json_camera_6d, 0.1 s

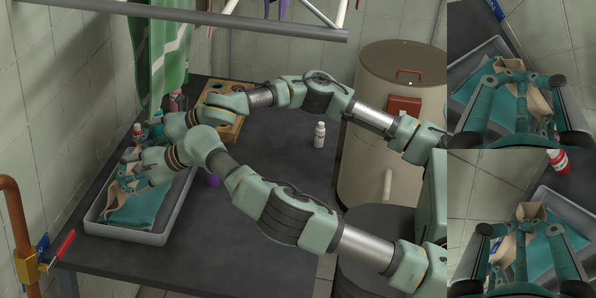R -197 -12 1598, -81 35 48, 54 76 37, 5, tips 0 -13 144, 8 4 142, -9 4 142. L -235 76 1472, -81 35 48, -54 -76 -36, 3, tips 0 12 144, 8 -3 142, -8 -3 143. Base. Camera 1027, 3 -82 -57
{"right": {"position": [-0.197, -0.012, 1.598], "rotation": [0.236, -0.556, 0.797, 0.543, 0.756, 0.366], "gripper": 0.005, "thumb": [0.000, -0.013, 0.144], "index": [0.008, 0.004, 0.142], "middle": [-0.009, 0.004, 0.142]}, "left": {"position": [-0.235, 0.076, 1.472], "rotation": [-0.240, 0.548, -0.801, -0.540, -0.761, -0.359], "gripper": 0.003, "thumb": [0.000, 0.012, 0.144], "index": [0.008, -0.003, 0.142], "middle": [-0.008, -0.003, 0.143]}, "base": [0.000, 0.000, 0.000]}

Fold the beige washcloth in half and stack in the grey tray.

{"right": {"position": [-0.184, 0.000, 1.604], "rotation": [0.236, -0.557, 0.796, 0.615, 0.720, 0.322], "gripper": 0.019, "thumb": [0.000, 0.011, 0.128], "index": [-0.018, -0.010, 0.120], "middle": [0.018, -0.011, 0.120]}, "left": {"position": [-0.222, 0.088, 1.477], "rotation": [-0.241, 0.550, -0.800, -0.612, -0.726, -0.315], "gripper": 0.022, "thumb": [0.000, -0.012, 0.129], "index": [-0.020, 0.011, 0.119], "middle": [0.020, 0.012, 0.119]}, "base": [0.000, 0.000, 0.000]}
